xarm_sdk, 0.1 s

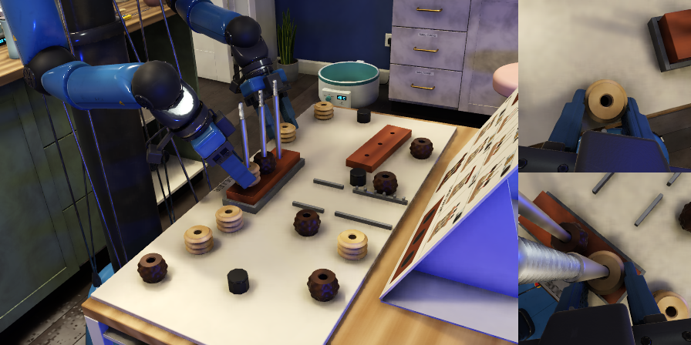R 493 -73 68, 23 49 -84, 91 -42 0, 43. L 377 151 31, 54 -7 -84, -13 -99 0, 43. Base. Camera 1149 -620 559, -64 58 -50, 70 71 -7
right.set_servo_cartesian([493.3, -73.3, 68.0, 179.9, -32.9, 65.3])
right.set_gripper_position(389)
left.set_servo_cartesian([377.3, 151.2, 31.4, -180.0, -33.1, -7.7])
left.set_gripper_position(392)
base.move(0.0, 0.0, 0.0)

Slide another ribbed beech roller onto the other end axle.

right.set_servo_cartesian([493.5, -73.3, 61.8, 179.9, -32.9, 65.2])
right.set_gripper_position(524)
left.set_servo_cartesian([377.5, 151.2, 31.1, -180.0, -33.0, -7.6])
left.set_gripper_position(306)
